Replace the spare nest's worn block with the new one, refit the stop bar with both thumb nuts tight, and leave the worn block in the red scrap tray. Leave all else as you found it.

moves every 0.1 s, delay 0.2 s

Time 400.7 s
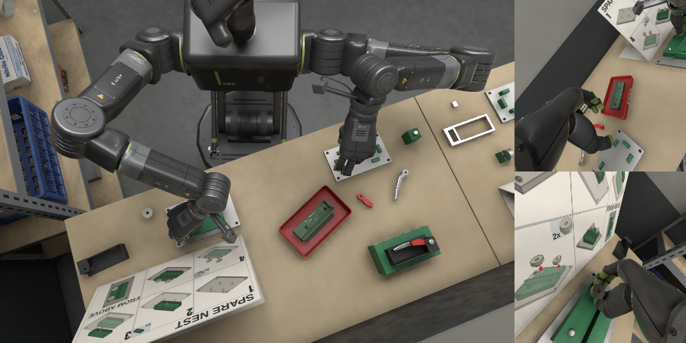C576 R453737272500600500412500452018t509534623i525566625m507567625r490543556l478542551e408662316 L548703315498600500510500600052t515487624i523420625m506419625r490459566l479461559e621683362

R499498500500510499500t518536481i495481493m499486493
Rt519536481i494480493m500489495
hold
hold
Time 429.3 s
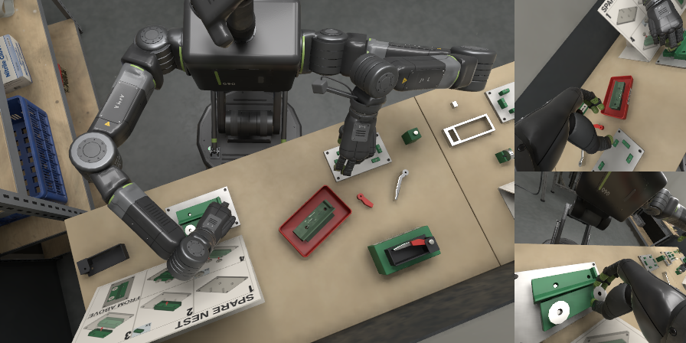C576 R468735278500600500549500587020t515528624i524562625m506565625r490543556l478542551e408686308 L548703315498600500510500600052t515487624i523420625m506419625r490459566l479461559e621683362

R499499501500520500500e483496508
R499499501500521500500
R499500500500521500500
R499500500500521499500
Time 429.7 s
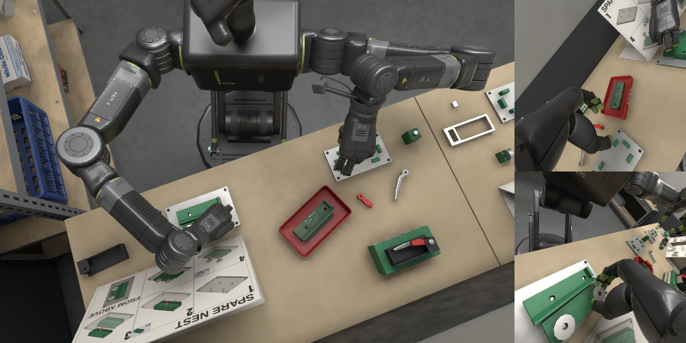C576 R468735278499600500572500570020t515528624i524562625m506565625r490543556l478542551e401685311 L548703315498600500510500600052t515487624i523420625m506419625r490459566l479461559e621683362

R499500500499520499500e483496509
R499500500499520500500
R499500500500521500500
R499499500500521500500
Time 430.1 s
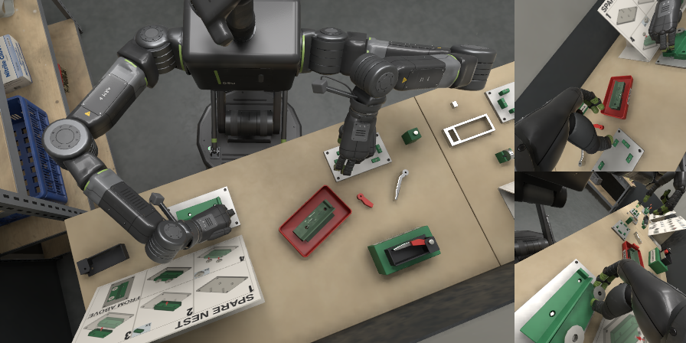C576 R468735278500600500589500546020t515529624i524562625m506565625r490543556l478542551e394684315 L548703315498600500510500600052t515487624i523420625m506419625r490459566l479461559e621683362

R499499500500520500500e488490511
R499499500499520500500
R499499500499521500500
R499500500500521500500
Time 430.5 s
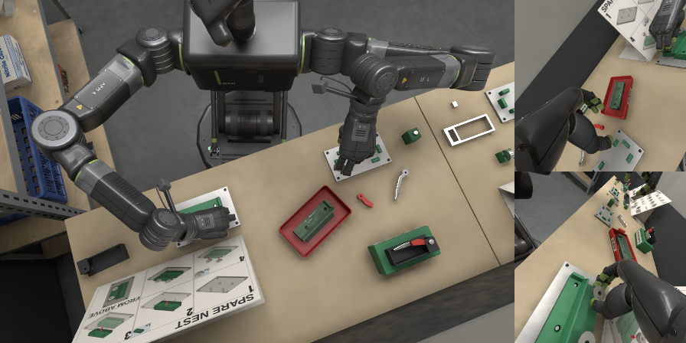C576 R469735279500600501598500519020t515529624i524563625m506565625r490543556l478542551e388681319 L548702315498600500510500600052t515487624i523420625m506419625r490459566l479461559e621683362

R499499500500520500500e494485511
R499499500500520500500
R499499500500521500500
R499499500499521500500
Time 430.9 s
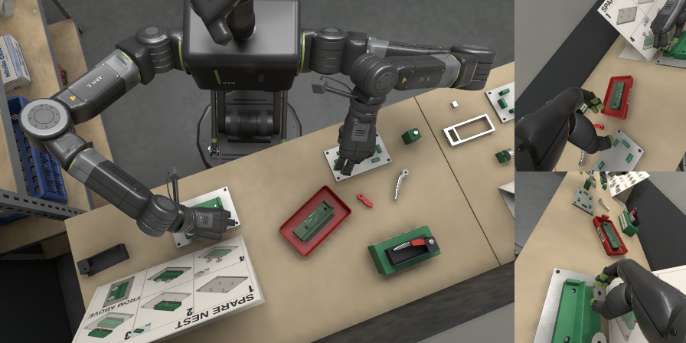C576 R469735279500600501599500486020t516529624i524563625m506565625r490543556l478542551e384674324 L548703315498600501510500600052t515487624i523420625m506419625r490459566l479461559e621683362

R499499500499520500500
R499499500500520500500
R498499500500521500500
R498499500500521501500e508480507
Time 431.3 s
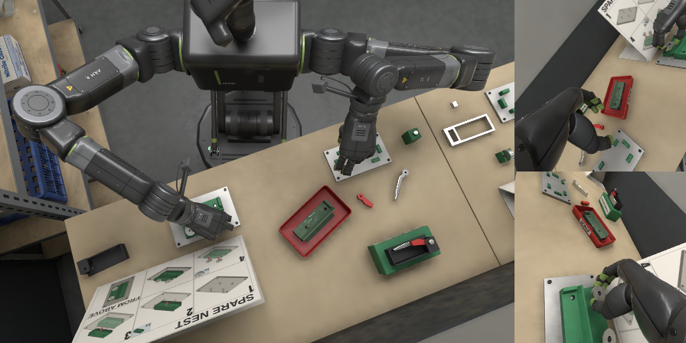C576 R469735279500600500593500462020t516528624i524563625m506565625r490543556l478542551e384668327 L548703315498600500510500600052t515487624i523420625m506419625r490459566l479461559e621683362

R498499500500520501500e506488504
R499499500500520500500i498492497m499489496e504493502
R498499500500521500500e503495500
R498499500500521500500e501501498
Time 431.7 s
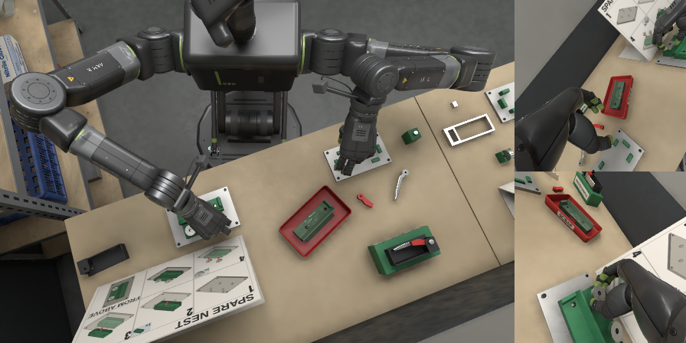C576 R470735279500600501578500437020t516529624i524563625m506565625r490543556l478542551e387661329 L548703315498600500510500600052t515487624i523420625m506419625r490459566l479461559e621684362

R498499500500521501500e502504496
R498499500500521501500
R498499500500521500500
R498499500500521500500
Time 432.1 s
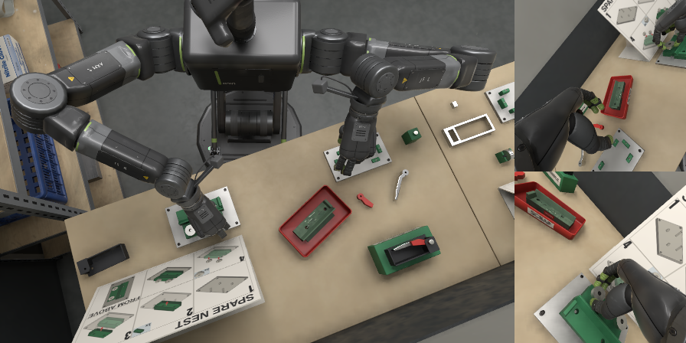C576 R470735279500600501557501418020t516529624i523563625m506565625r490543556l478542551e388661329 L548703315498600500510500600052t515487624i523420625m506419625r490459566l479461559e621683362

R498499500500521501500
R497499500500521501500
R497499500500521501500
R497500500500521500500e519491495
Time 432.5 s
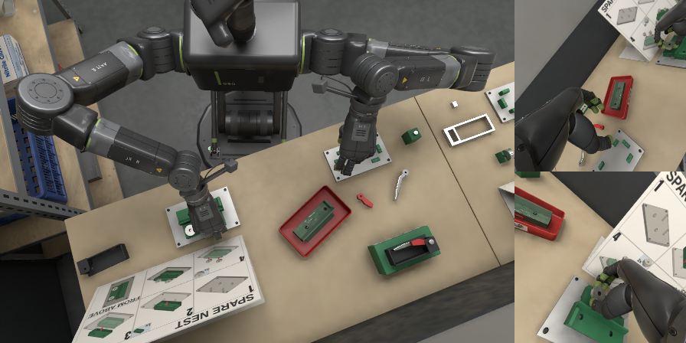C576 R470735279501600501527501404020t517528624i523563625m506564625r490543556l478542551e394658327 L548703315498600500510500600052t515487624i523420625m506419625r490459566l479461559e621683362

R497500500500521500500t498516495i499492498m500491496
R497499500500521501500
R497500500500521501500
R497500500500522501500
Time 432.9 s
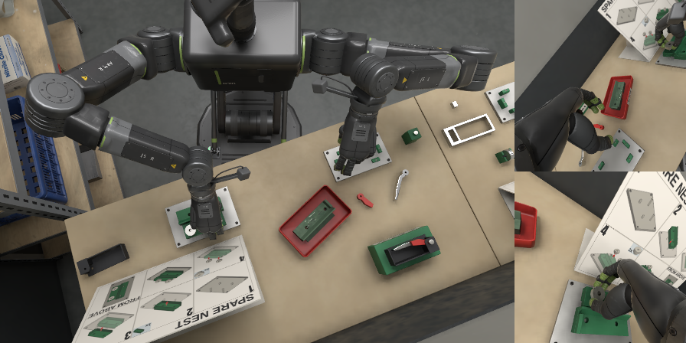C576 R470735279501600500503500400020t517528624i524563625m506564625r490543556l478542551e399655325 L548703315498600500510500600052t515487624i523420625m506419625r490459566l479461559e621683362

R497499501500522501500
R497499501501521501500e522494496
R497499501501521500500
R497499501501521500500
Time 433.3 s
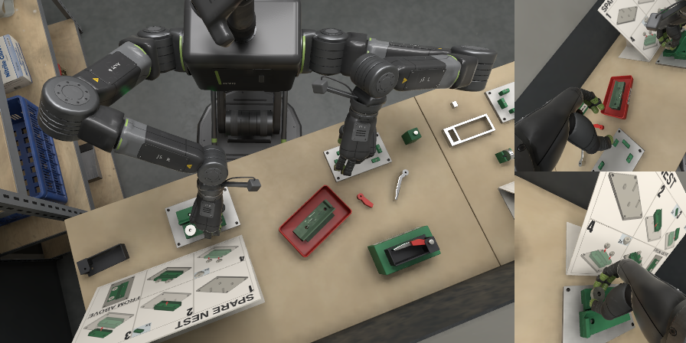C576 R471735278501600500470500405020t516527624i524562625m506564624r490543556l478542551e409653323 L548703315498600500510500600052t515487624i523420625m506419625r490459566l479461559e621683362

R497499502500521501500
R497499502500521501500e517504492
R497499502501522501500e513510489
R497499502501521500500e509515487
